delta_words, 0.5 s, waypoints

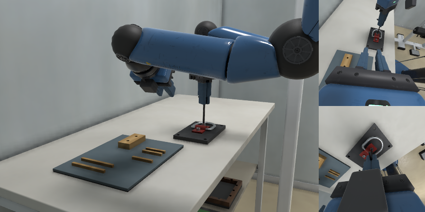R 151 207 996, 0 100 0, 89 0 46, 5. L 17 138 801, 35 57 74, 90 0 -43, 24. Camera 1159, 0 22 98, 100 0 0

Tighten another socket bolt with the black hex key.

R up 1 away 1 cw 58 close 5 L right 0
